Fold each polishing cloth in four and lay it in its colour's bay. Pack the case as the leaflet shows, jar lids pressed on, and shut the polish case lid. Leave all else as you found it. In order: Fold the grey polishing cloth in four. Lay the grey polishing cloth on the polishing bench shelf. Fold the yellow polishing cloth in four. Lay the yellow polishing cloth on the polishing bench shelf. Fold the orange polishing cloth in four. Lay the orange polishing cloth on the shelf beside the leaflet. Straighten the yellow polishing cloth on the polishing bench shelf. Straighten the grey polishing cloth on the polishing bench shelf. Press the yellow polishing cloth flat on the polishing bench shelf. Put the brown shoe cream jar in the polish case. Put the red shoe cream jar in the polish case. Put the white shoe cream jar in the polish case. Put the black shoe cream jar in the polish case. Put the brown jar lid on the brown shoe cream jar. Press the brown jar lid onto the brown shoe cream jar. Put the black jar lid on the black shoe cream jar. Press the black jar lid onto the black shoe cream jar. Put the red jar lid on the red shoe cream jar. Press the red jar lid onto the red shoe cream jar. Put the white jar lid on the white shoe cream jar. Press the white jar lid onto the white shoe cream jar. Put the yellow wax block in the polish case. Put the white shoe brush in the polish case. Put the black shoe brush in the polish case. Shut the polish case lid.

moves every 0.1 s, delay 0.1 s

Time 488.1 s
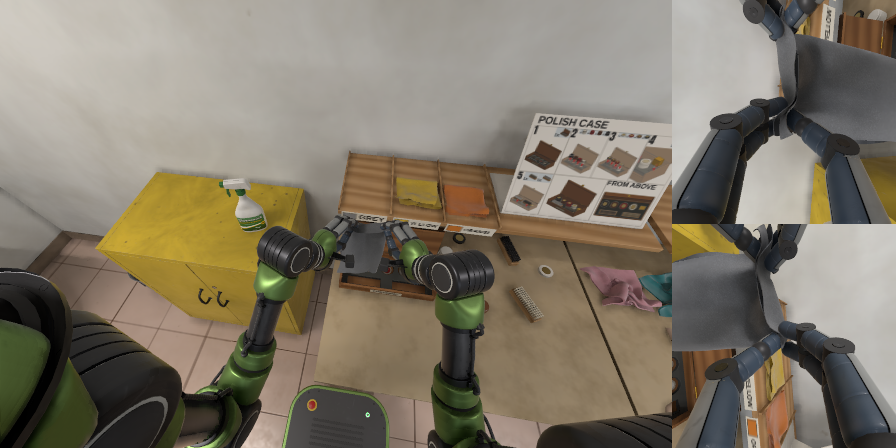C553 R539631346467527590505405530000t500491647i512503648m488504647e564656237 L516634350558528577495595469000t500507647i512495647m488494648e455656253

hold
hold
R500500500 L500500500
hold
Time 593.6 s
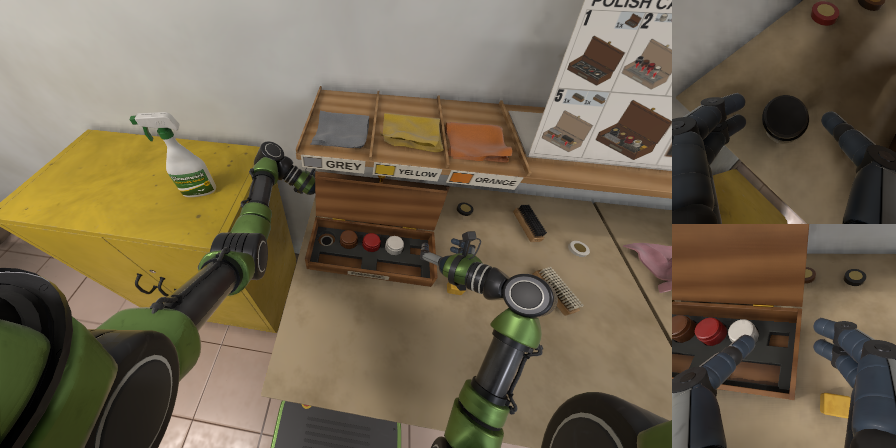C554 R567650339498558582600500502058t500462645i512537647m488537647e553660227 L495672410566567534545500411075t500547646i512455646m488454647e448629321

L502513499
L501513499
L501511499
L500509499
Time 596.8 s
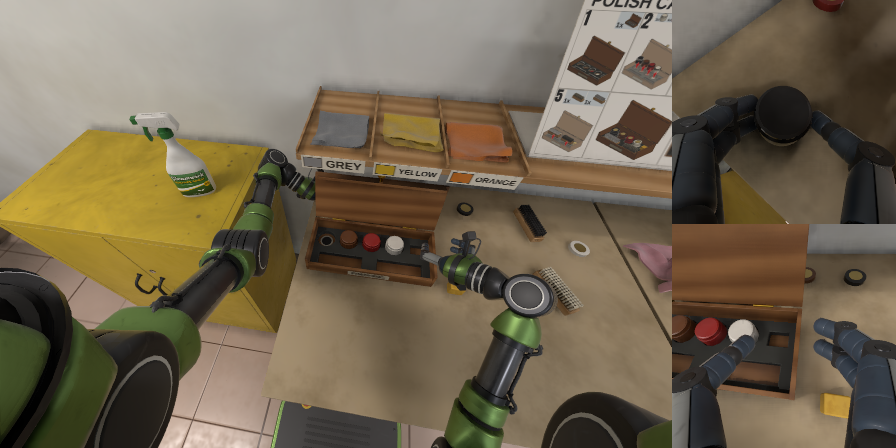C554 R567650339498558582600500502058t500462645i512537647m488537647e553660227 L497678410566567533545500411047t500532645i512468646m488468647e449628322

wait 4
L500498498
hold
hold
hold
L498492499
L496485499
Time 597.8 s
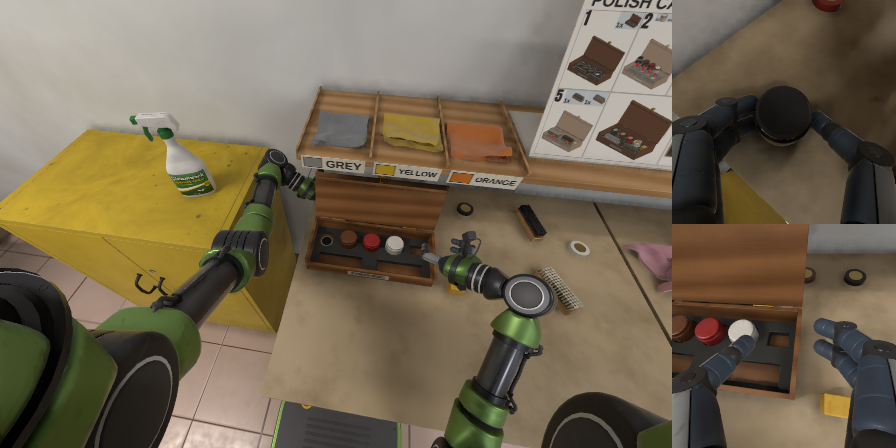C554 R567650339498558582600500502058t500462645i512537647m488537647e553660227 L497678410566567533545500411047t500532645i512468646m488468647e449628322

L494480499500499500500
L492479500500498500500
L487483501500496500500
L479487502500494500500
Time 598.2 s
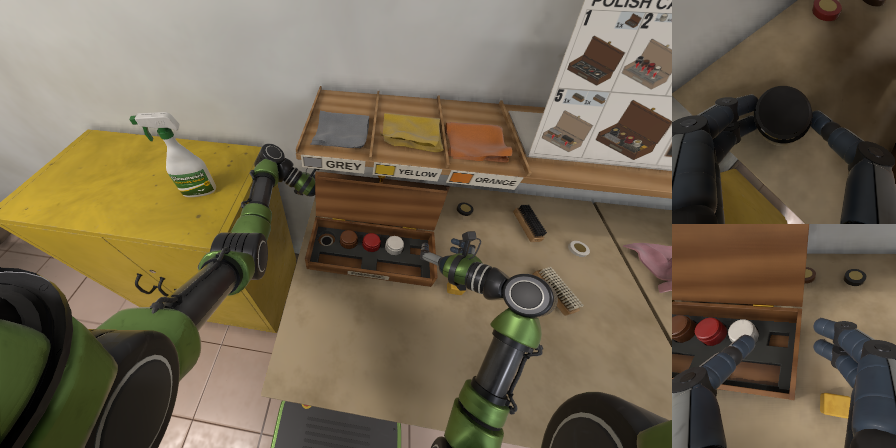C554 R567650339498558582600500502058t500462645i512537647m488537647e553660227 L495673410566567534546500411047t500532645i512468646m488468647e448629321

L470489501500491500500
L462490499500488500500
L458490494501486500500
L458489489501484500500
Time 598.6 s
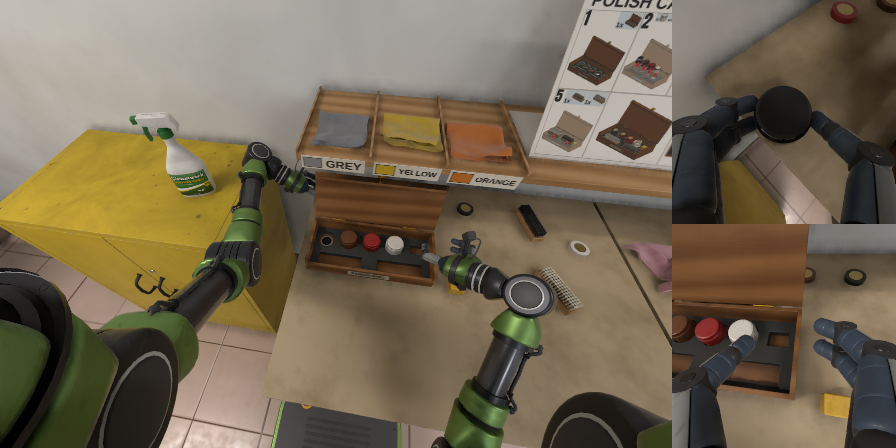C554 R567650339498558582600500502058t500462645i512537647m488537647e553660227 L485669411562567541555500417047t500532645i512468646m488468647e445633317

L459489483500483500500
L462489478500482500500
L467490473500481499500
L472490469501481499500
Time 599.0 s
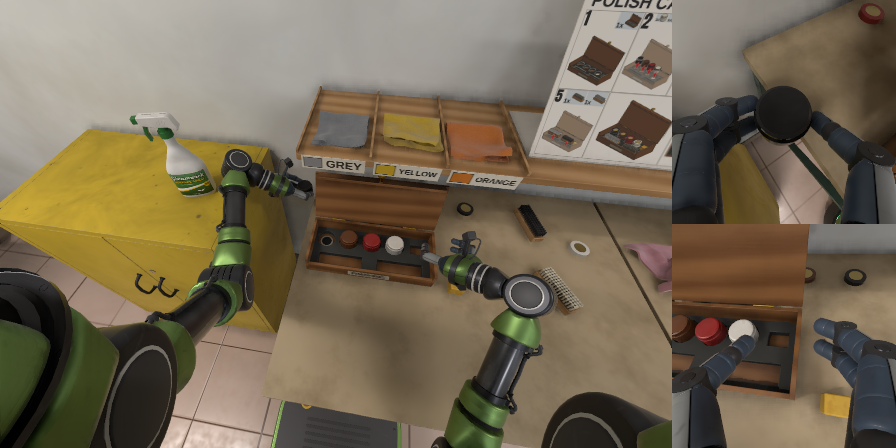C554 R567650339498558582600500503058t500462645i512537647m488537647e553660227 L471666407553567552570500429047t500532645i512468646m488468647e441642307

L478489464500480500500
L484489461500480500500
L488488459500480500500
L491489458501480499500
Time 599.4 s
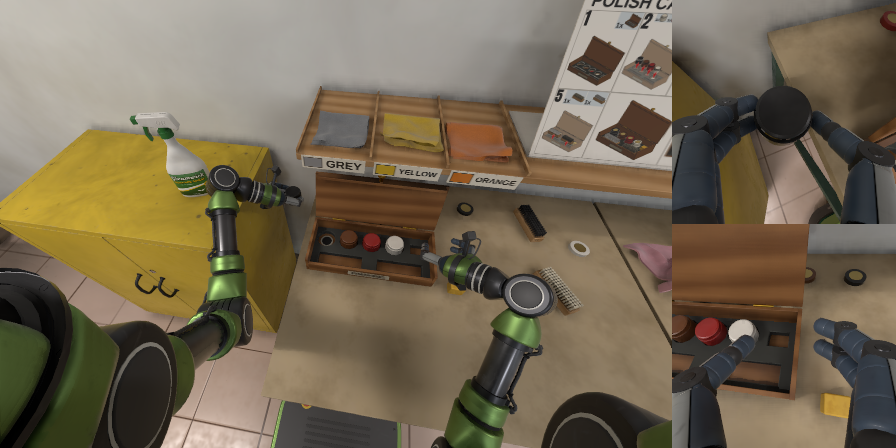C554 R567646340499558582600500501058t500462645i512537647m488537647e551657228 L465660400542567561582500443047t500532645i512468646m488468647e440647294

L493489459501479499500
L495491459500479500500
L500492461500480500500
L504493463500480500500
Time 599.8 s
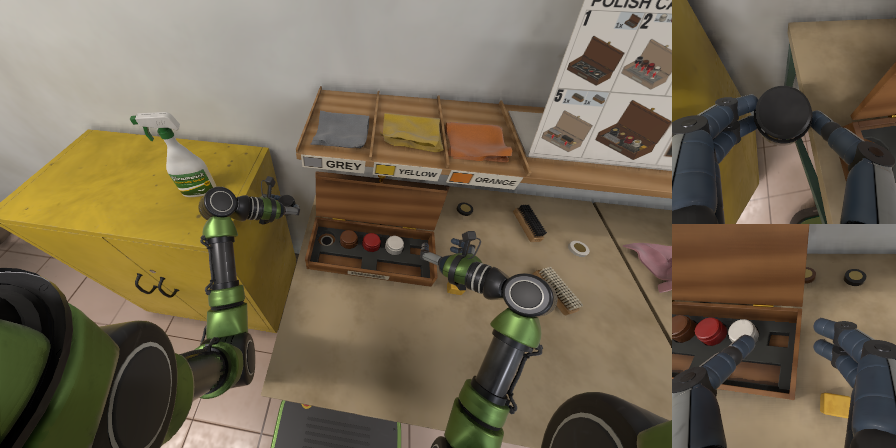C554 R567646340499558582600500501058t500462645i512537647m488537647e551657228 L462656385525567570594500466047t500532645i512468646m488468647e442654277

L510494466500480500500
L515494468500479500500
L519494470501479500500
L521495471501480500500
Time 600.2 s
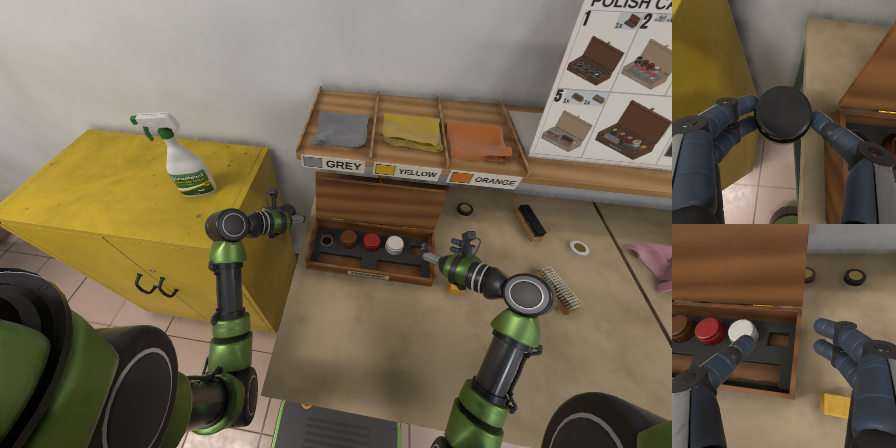C554 R567646340499558582600500501058t500462645i512537647m488537647e551657229 L464655375508567573599501488047t500532645i512468646m488468647e445657261

L522496471501480500500
L523497472501480499500
L524497473501480499500
L524497474501480499500
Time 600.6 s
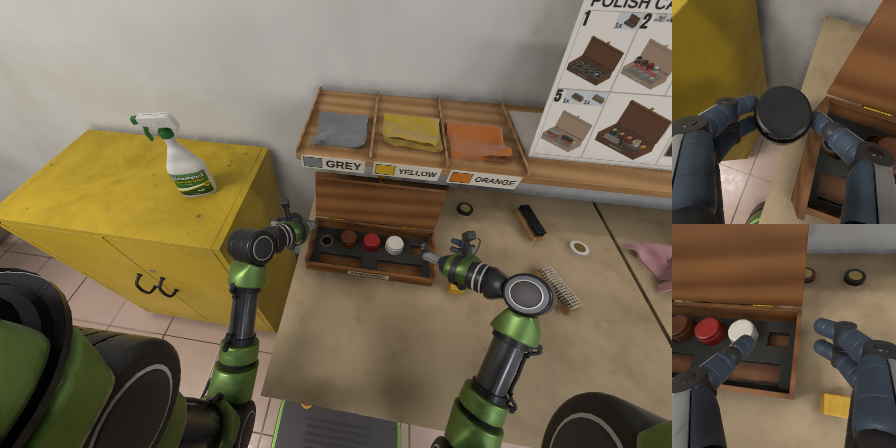C554 R567646341499558582600500501058t500462645i512537647m488537647e551657229 L471654366491567574599501511047t500532645i512468646m488468647e445657249

L526498478501480500500
L528499483501480500500
L532499488501480500500
L536500493500480500500
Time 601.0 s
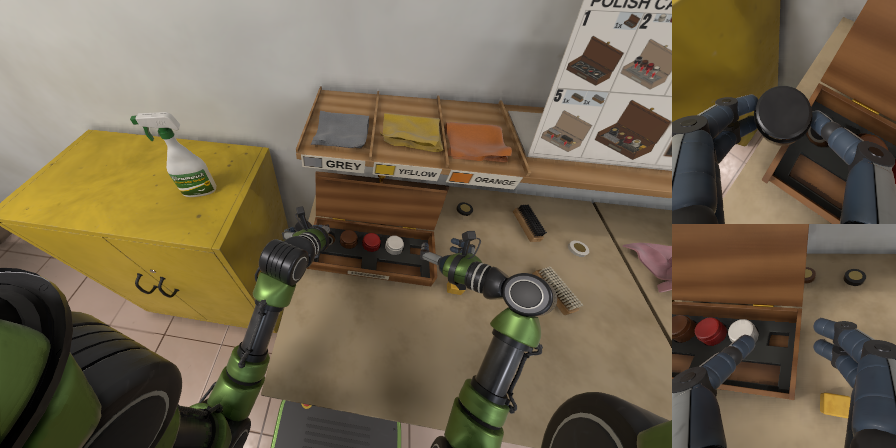C554 R567646341499558582600500501058t500462645i512537647m488537647e551657229 L479654360475567570594501533047t500532645i512468646m488468647e442657246

L538502496500479499500
L539502498501479499500
L539502498501479499500
L538502499501480500500
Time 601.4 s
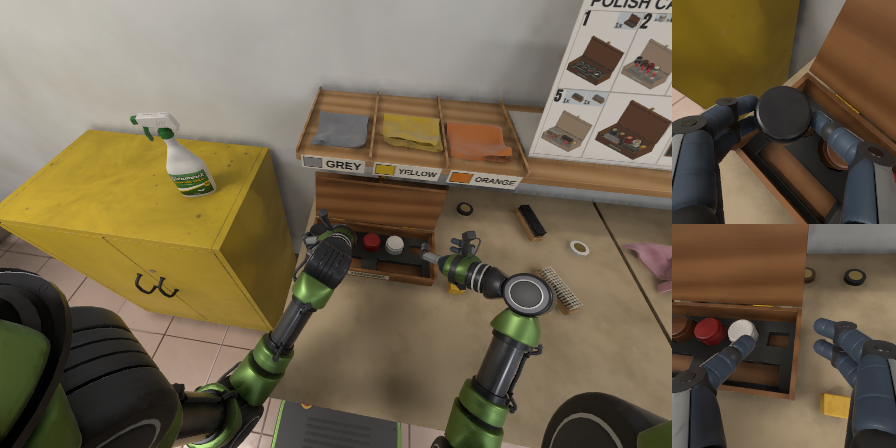C554 R567646341499558582600500501058t500462645i512537647m488537647e551657229 L491655358459567562584500554047t500532645i512468646m488468647e447657254

L532502499500483500500
L525502499500487500500
L515501498500492499500
hold
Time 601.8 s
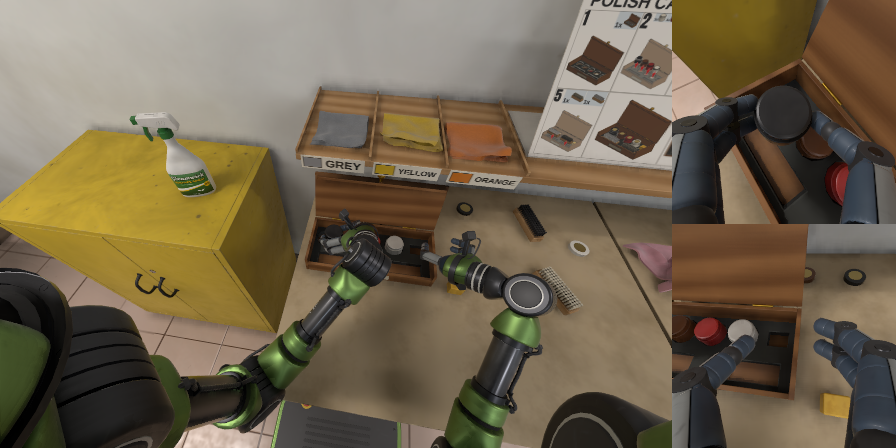C554 R567646341499558582600500501058t500462645i512537647m488537647e551657229 L500656358449567554573500569047t500532645i512468646m488468647e457656263

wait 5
L499499500
hold
hold
L497500501500499501500
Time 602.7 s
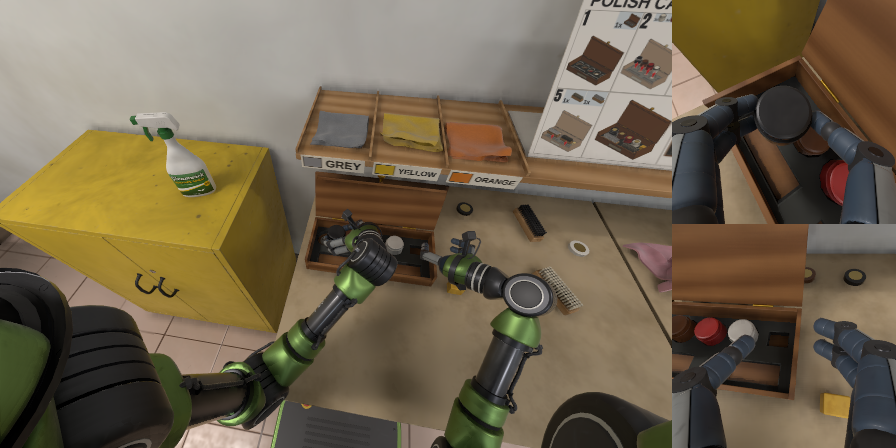C554 R567646341499558582600500501058t500462645i512537647m488537647e551657229 L501656358448567553571500570047t500532645i512468646m488468647e459655264

L496501504
L494502507500498500500
L492503509
L491504510500498500500
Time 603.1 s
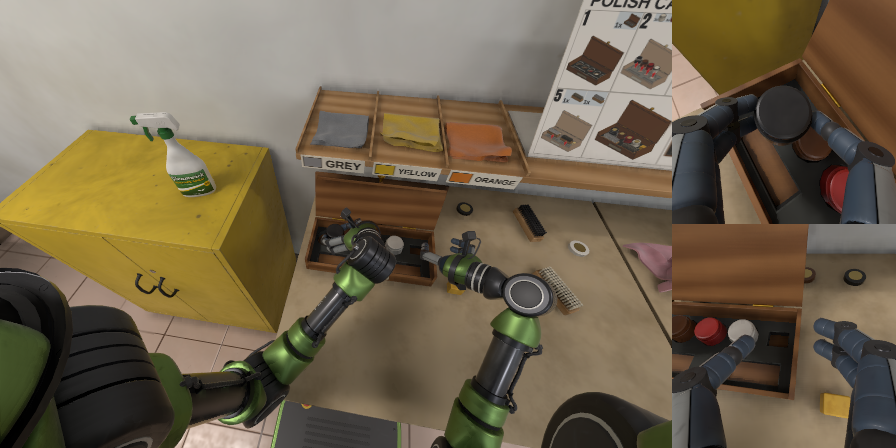C554 R567646341499558582600500501058t500462645i512537647m488537647e551657229 L500656359447567552570500571047t500532645i512468646m488468647e459655265

L491504510
L491504510501498500500
L491504510501498500500
L491505510
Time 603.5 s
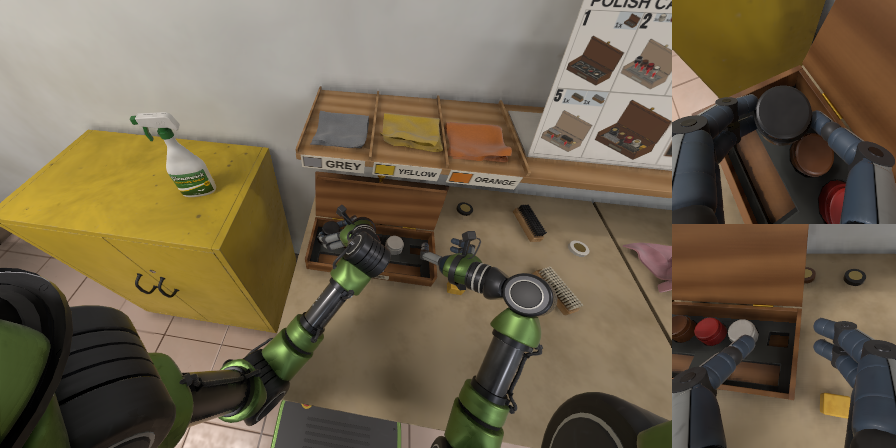C554 R567646341499558582600500501058t500462645i512537647m488537647e551657229 L497658363446567551569500572047t500532645i512468646m488468647e459655266

L492506510500498500500
L493507509
L494508507
L494510505
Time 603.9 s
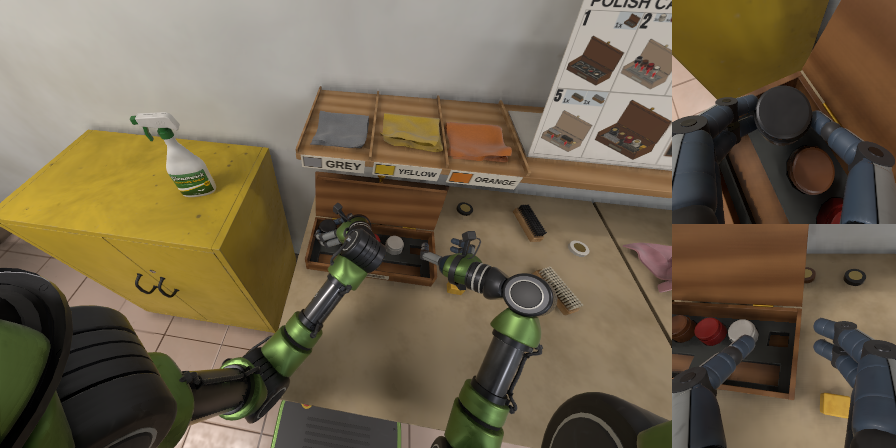C554 R567646340499558582600500501058t500462645i512537647m488537647e551657229 L495660366445567550567500574047t500532645i512468646m488468647e459655267

L495512503
L496513501
L498513501
L499512500
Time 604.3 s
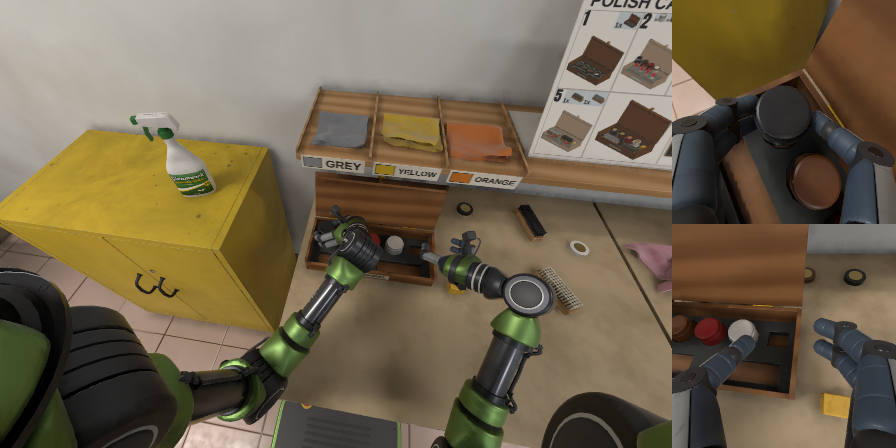C554 R567646340499558582600500501058t500462645i512537647m488537647e551657229 L494664367445567550567500574047t500532645i512468646m488468647e458655266

L499509500
hold
hold
hold
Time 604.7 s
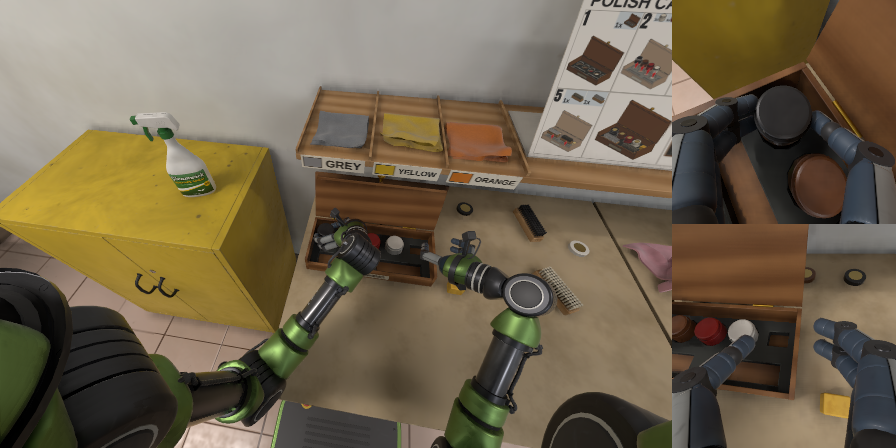C554 R567646340499558582600500501058t500462645i512537647m488537647e551657229 L494667368445567550567500574047t500532645i512468646m488468647e457656266

L500500499
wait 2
L500500499
L501501499
L501502499
L501502499
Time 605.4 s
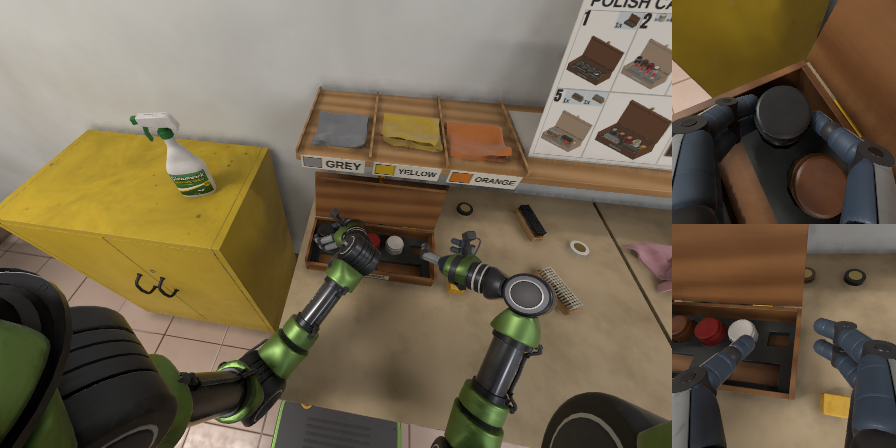C554 R567646340499558582600500501058t500462645i512537647m488537647e551657229 L494668368445567550567500574047t500532645i512468646m488468647e457656265

L500502500
hold
L499502500
hold
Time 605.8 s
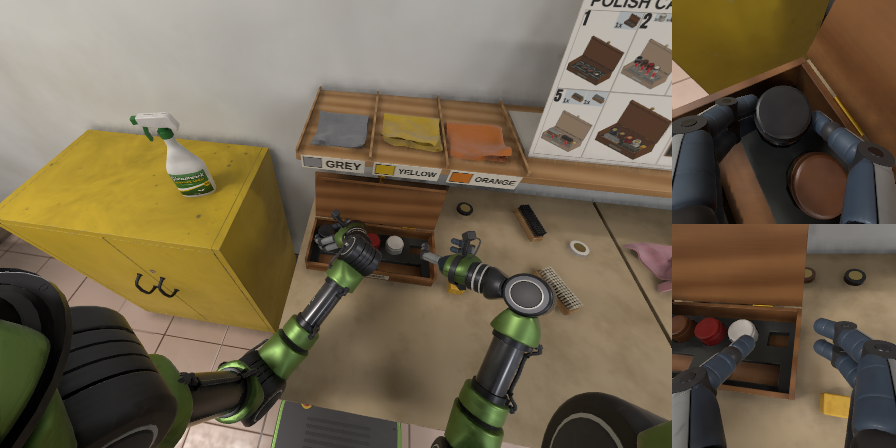C554 R567646340499558582600500501058t500462645i512537647m488537647e551657229 L494669368445567550567500574047t500532645i512468646m488468647e457656265

L499502499
L499503499
L500503498
L500503498t500488498
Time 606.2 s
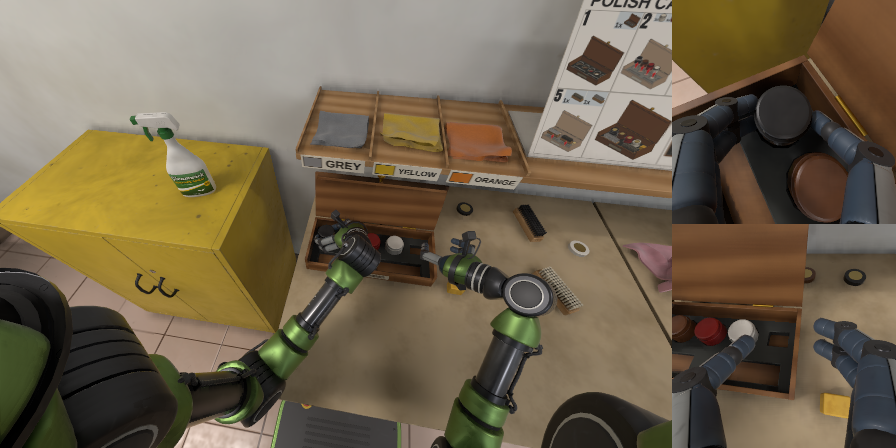C554 R567646340499558582600500501058t500462645i512537647m488537647e551657229 L494670368445567550567500574047t500532645i512468646m488468647e457656265

L500502498
hold
hold
hold
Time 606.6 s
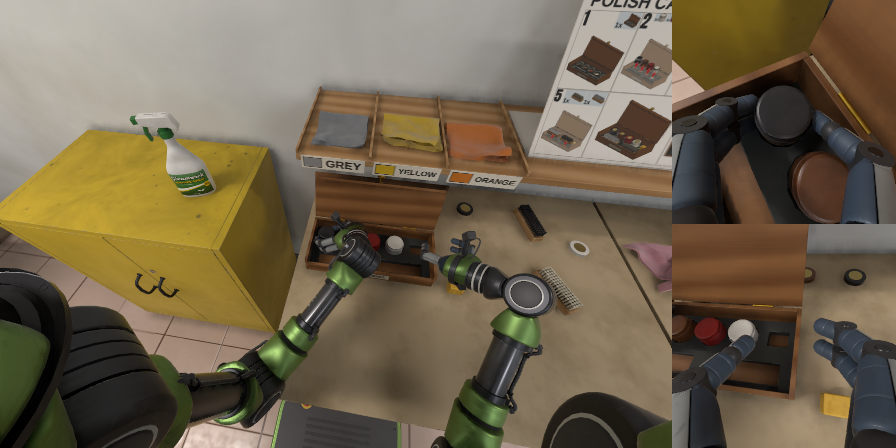C554 R567646340499558582600500501058t500462645i512537647m488537647e551657229 L494671368445567550567500574047t500533645i512468646m488468647e457656265

L499500499t500494499i500506499m500506499
Lt500499500i500500501m500500501
Lt500501500i500498500m500498500
Lt500502500i500497500m500497500
Lt500502500m500497500
Lt500502500i500498500m500497500
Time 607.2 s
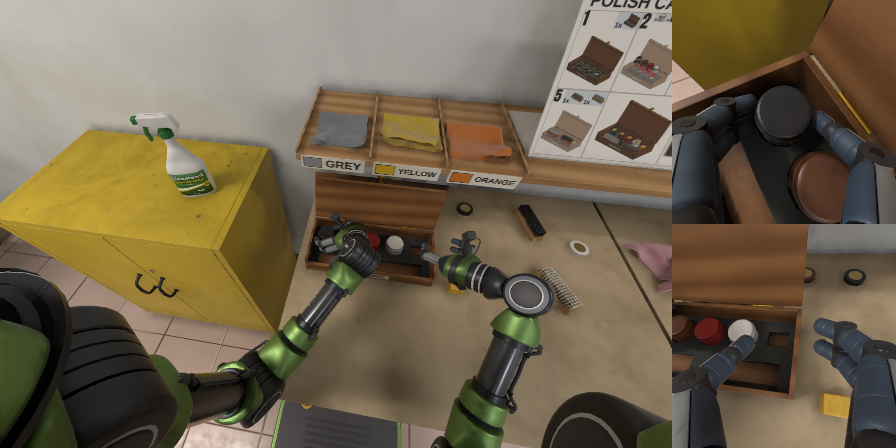C554 R567646341499558582600500501058t500462645i512537647m488537647e551657229 L494671368445567550567500574052t500535645i512466647m488467647e457656265

Li500499500m500497500
Lm500496500
hold
hold
Lm500497500
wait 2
L500496500
L500492500
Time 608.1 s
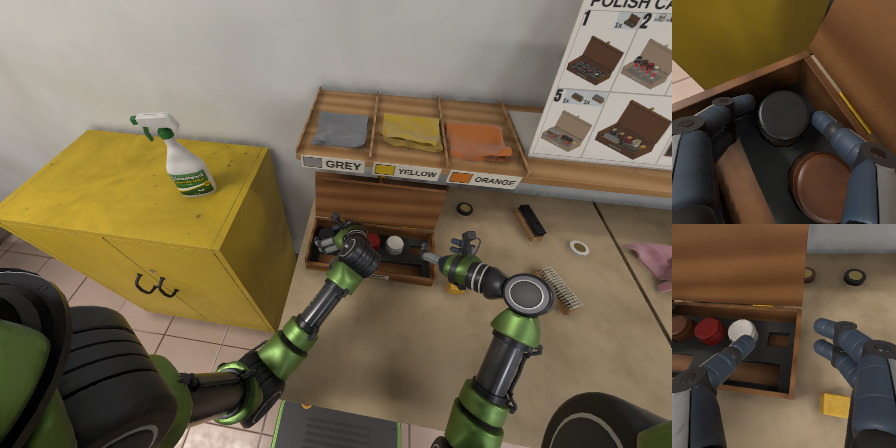C554 R567646341499558582600500501058t500462645i512537647m488537647e551657229 L494671368445567550567500574055t500536645i512464647m488463646e457656265

L500487499m500500501
L500483499m500501500
L501481497m500502500
L502480496t500501500
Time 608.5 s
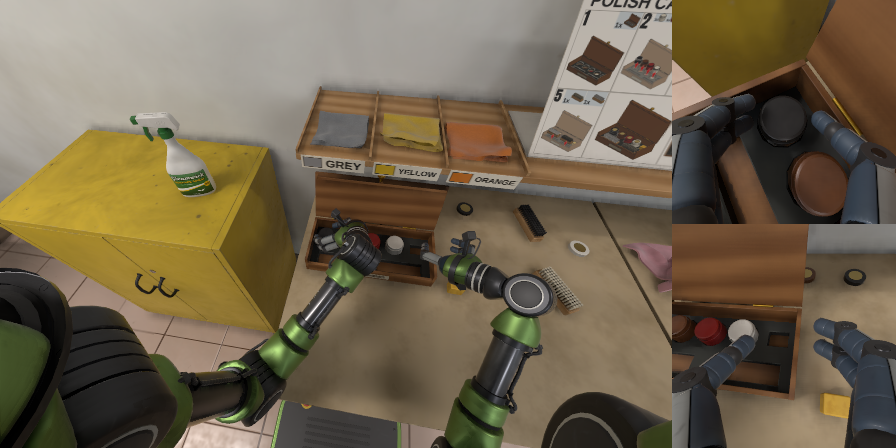C554 R567646340499558582600500501058t500462645i512537647m488537647e551657229 L494667368445567550567500574056t500536645i512464647m488463647e457656266

L502481495
L502481494
L501485494
L500488495
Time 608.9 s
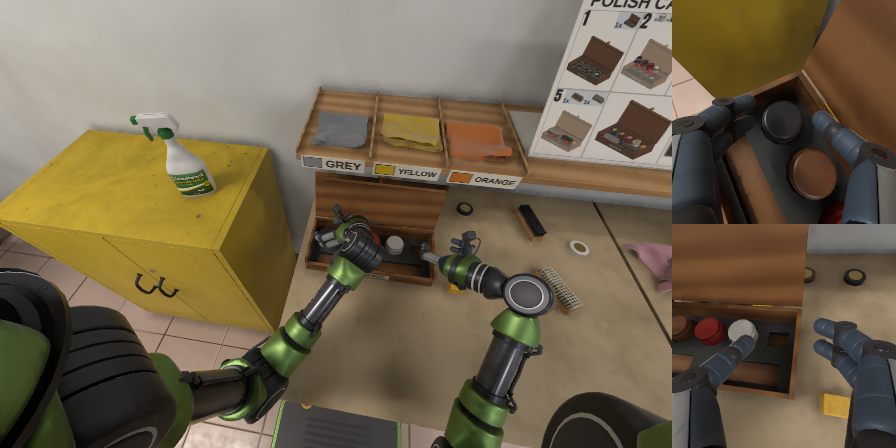C554 R567646341499558582600500501058t500462645i512537647m488537647e551657229 L495661366445567550568500574056t500537645i512464647m488464647e458655267

hold
hold
L500498499
hold
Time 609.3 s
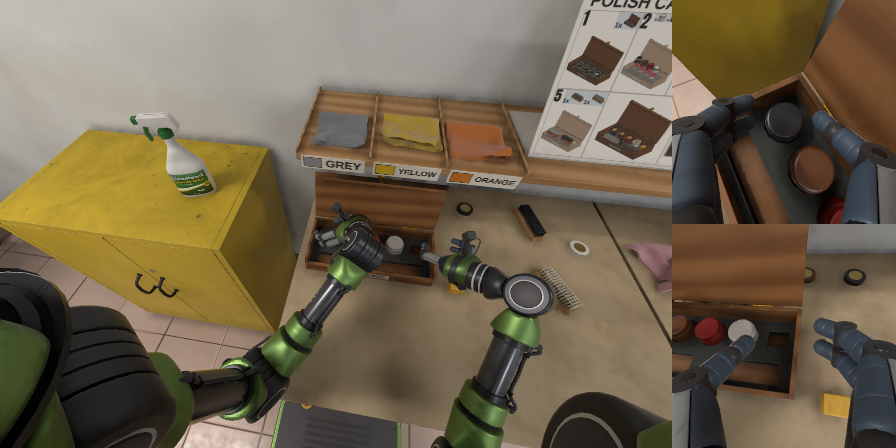C554 R567646341499558582600500501058t500462645i512537647m488537647e551657229 L495659365445567550567500574056t500537645i512464647m488464647e459655267

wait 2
L496497491501504501500
L493494482503508502500
L489492471504513503500
L486490464506517504500
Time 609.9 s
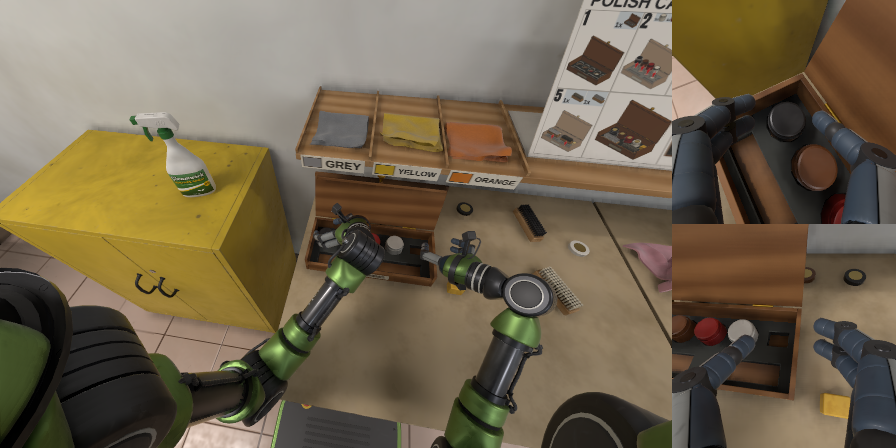C554 R567646340499558582600500501058t500462645i512537647m488537647e551657229 L494658363446566553570500572056t500537645i512464647m488464647e457656264

L482490461507519505500
L478492462508519505500
L474495464508519505500
L470498467509519505500
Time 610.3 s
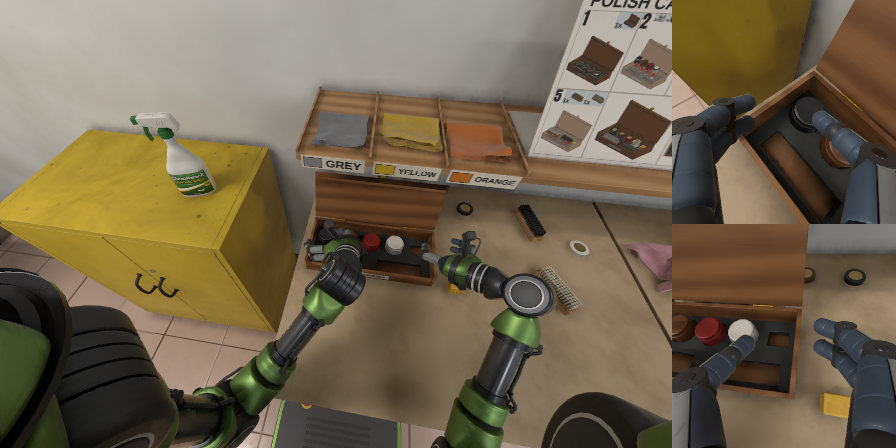C554 R567646341499558582600500501058t500462645i512537647m488537647e551657229 L490655354454560565581499559056t500537645i512464647m488464647e443657251

L466502470510519505500
L463504472510519504500
L463506473510519504500
L464506474510518504500
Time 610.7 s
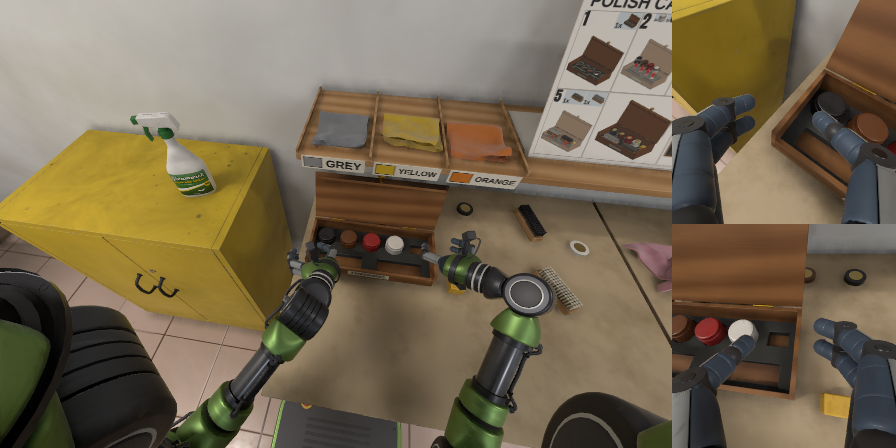C554 R567646341499558582600500501058t500462645i512537647m488537647e551657229 L480655343468549581593499537056t500537645i512464647m488464647e425652231

L468505478509515503500
L471505483508511502500
L475504487507509501500
L477505489506508501500
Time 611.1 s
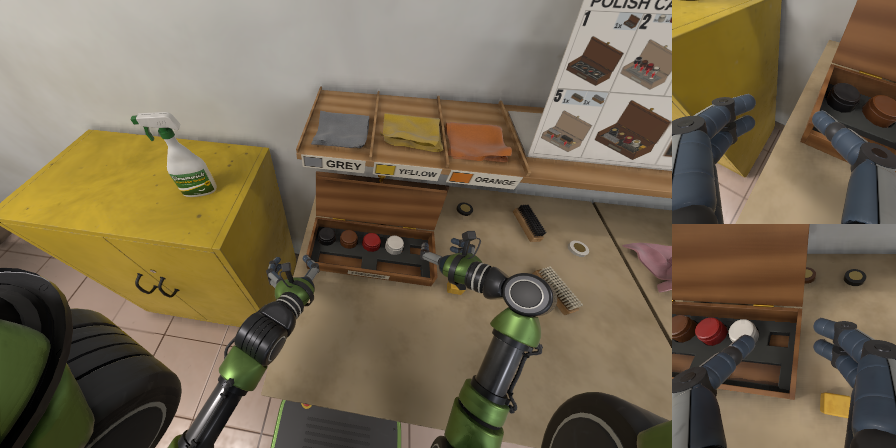C553 R567646341499557582600500501058t500462645i512537647m488537647e552657229 L470657336483541590598500519056t500537645i512464647m488464647e421641208

L477506490505508501500
L479504492506508500500
L486500495506507499500
L494497498505505499500
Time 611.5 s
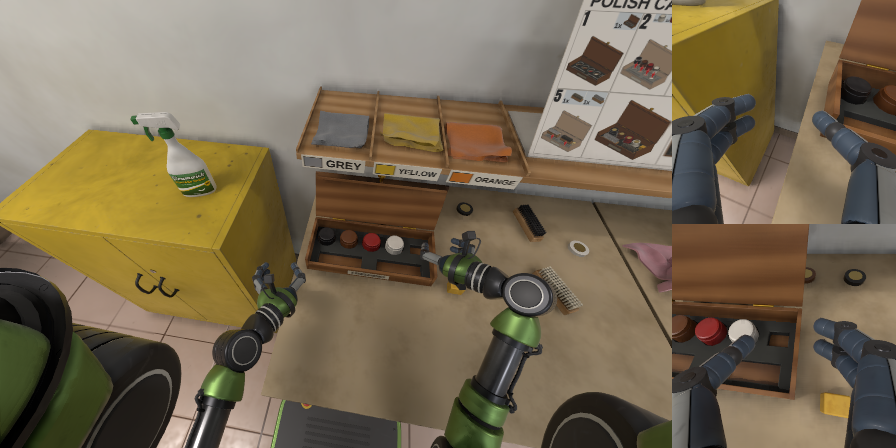C554 R567646341499558582600500501058t500462645i512537647m488537647e551657229 L463660334489537592599501512056t500537645i512464647m488464647e437636194

hold
hold
hold
hold
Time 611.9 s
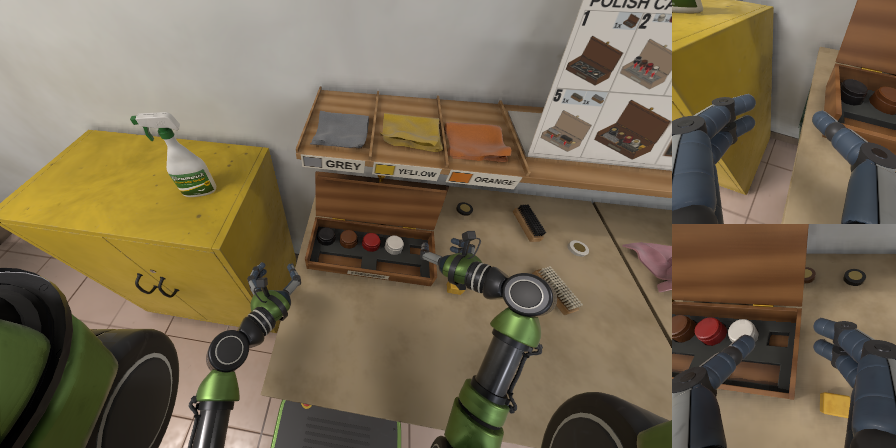C554 R567646341499558582600500501058t500462645i512537647m488537647e551657229 L460659333494532594600500506056t500537645i512464647m488464647e446635193

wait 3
L500500500
hold
hold
B500499500
B500491500
B500477500
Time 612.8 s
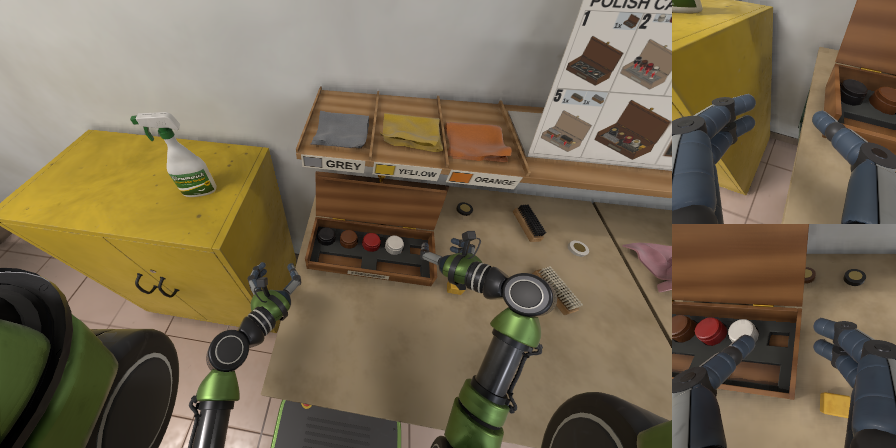C554 R567646341499558582600500501058t500462645i512537647m488537647e551657229 L460659333494532594600499506056t500537645i512464647m488464647e446635193

B500462500
B501451500
B501444501
B501443501
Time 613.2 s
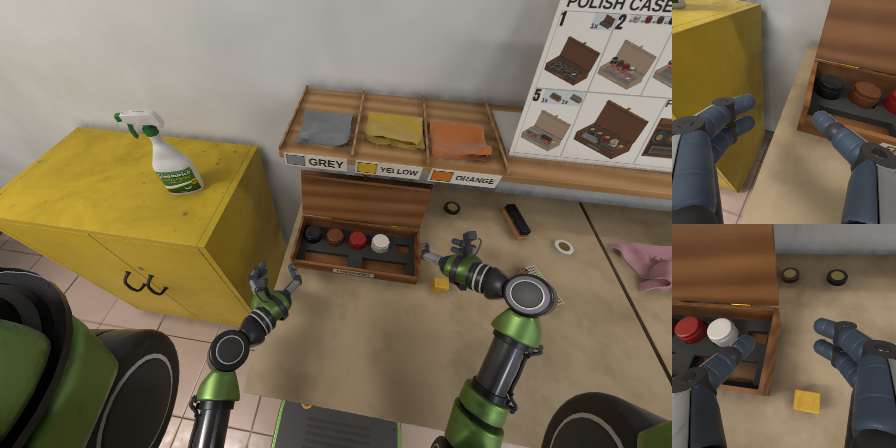C554 R570648341497558582600500504058t500462645i512537647m488537647e558659229 L463661329491532594600499509056t500537645i512464647m488464647e453637189

B500447500
B500456500
B500467500
B501481500
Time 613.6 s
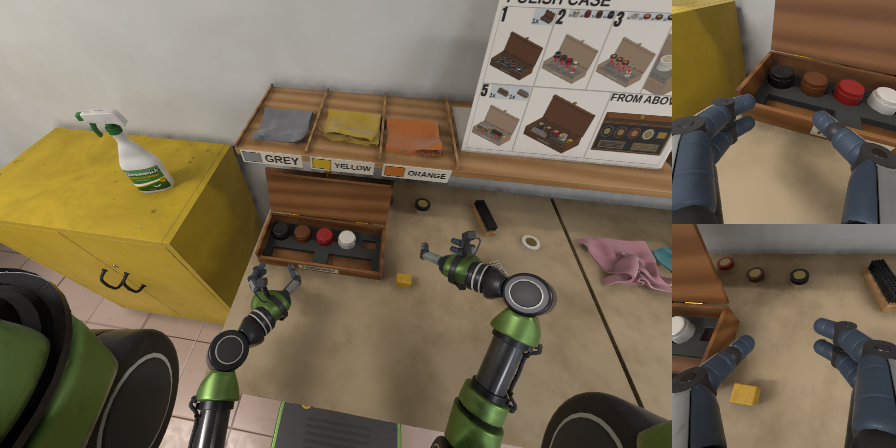C553 R568647341497557582600500503058t500462645i512537647m488537647e553658229 L461660331492532594600500509056t500537645i512464647m488464647e449636191

hold
hold
hold
hold
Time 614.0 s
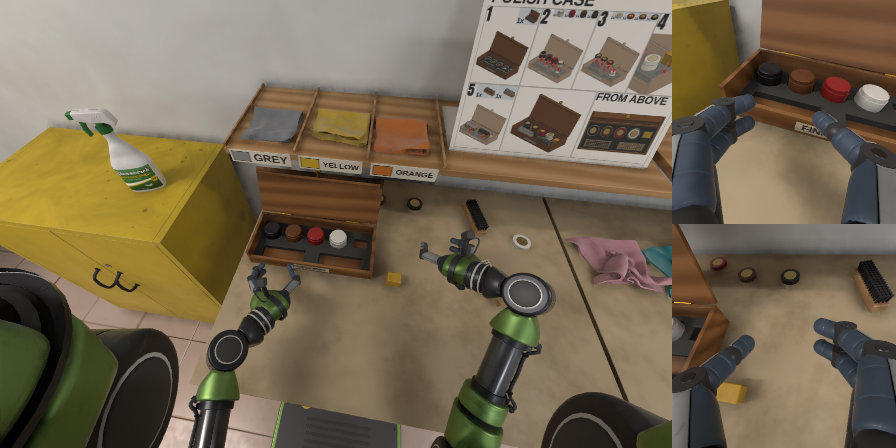C553 R566645342499558582600500501058t500462645i512537647m488537647e551656230 L460659334494533594600499506056t500537645i512464647m488464647e446634194

hold
hold
hold
hold
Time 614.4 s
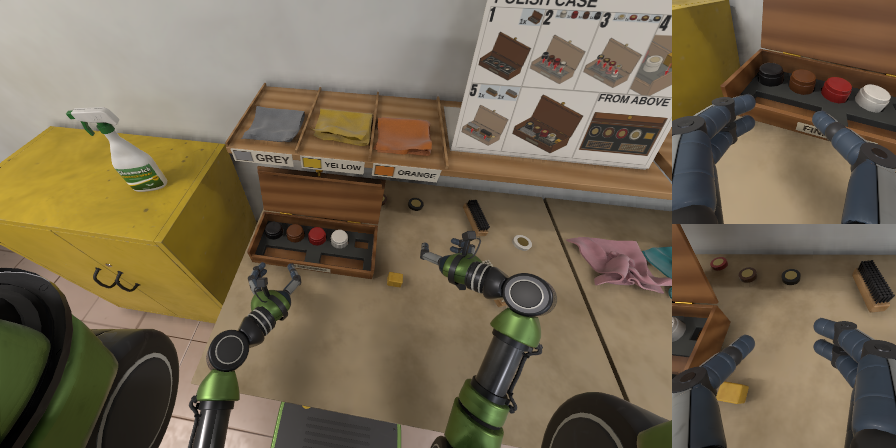C553 R567645342498558582600500503058t500462645i512537647m488537647e553656230 L460659332492532594600500508056t500537645i512464647m488464647e448635192

hold
R498502507500498499500t500494500i500506500m500506500
R497506516500497498500
R495510527500494496500
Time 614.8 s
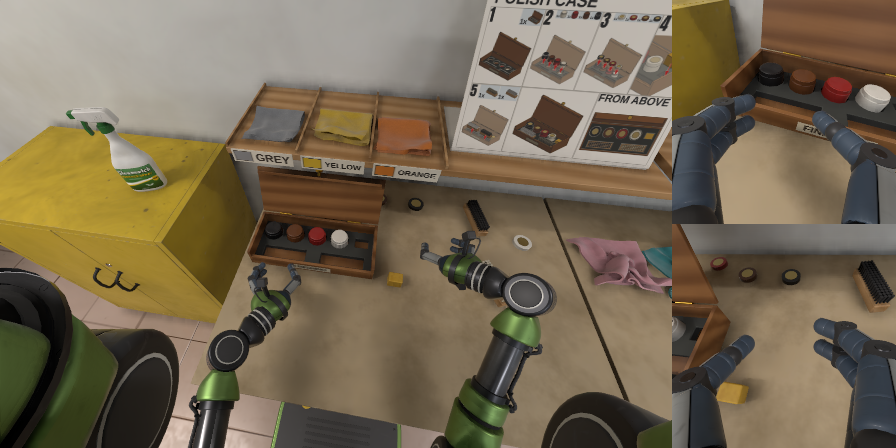C553 R567645342497558582600500503059t500461645i512537647m488538647e553656231 L460659332493532594600499508056t500537645i512464647m488464647e448634192

R493513534500493495500
R492515538500492495500
R492516540500492494500
R492516541500491494500
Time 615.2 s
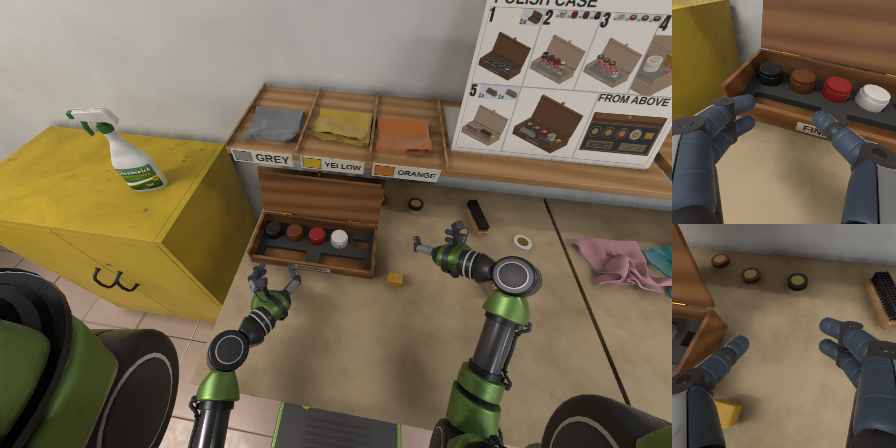C553 R565649352495558581599495510069t500456645i512542647m488543647e557656238 L460659332492532594600500508056t500537645i512464647m488464647e448634192

R492516541500491494500
R491516541500491495500
R489515541499492495500
R488514540499493496500
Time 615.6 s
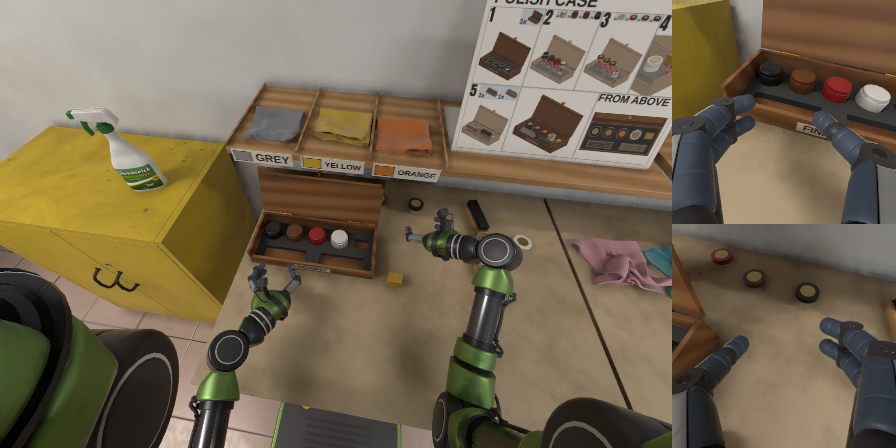C553 R562655366490558581597489520069t500456645i512542647m488543647e560655250 L460659332492532594600500508056t500537645i512464647m488464647e448634192

R486513539499493497500
R484512538498494498500
R482511538498495498500
R481510538498495499500
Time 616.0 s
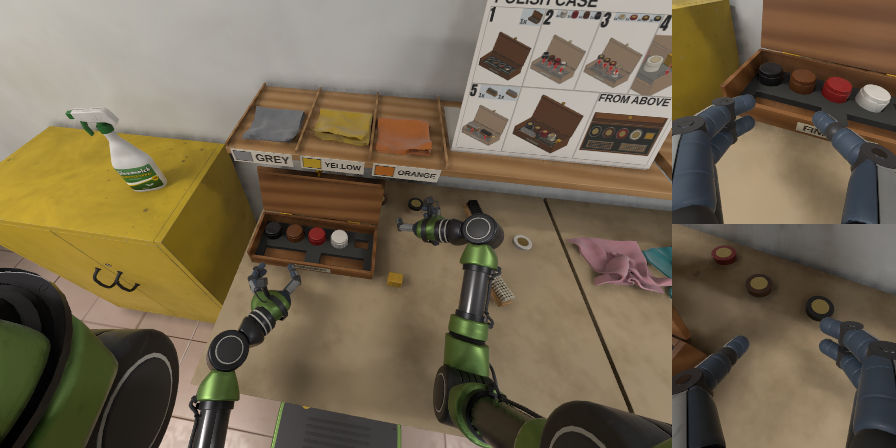C553 R558660379486560579595485528069t500456645i512542647m488543647e562653261 L460659332492532594600500508056t500537645i512464647m488464647e448634192

R480510538498495499500
R480511537498495499500
R480512537497495499500
R480512537498496500500
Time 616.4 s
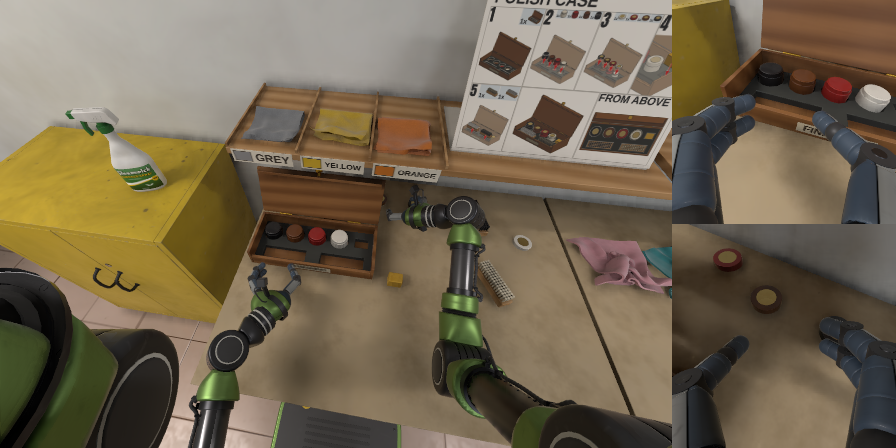C553 R551663391483562576593485534069t500456645i512542647m488543647e563649273 L460659332492533594600500508056t500537645i512464647m488464647e448634192

R479512537498496500500
R479513536499496500500
R478512534499496500500
R481510528500497500500
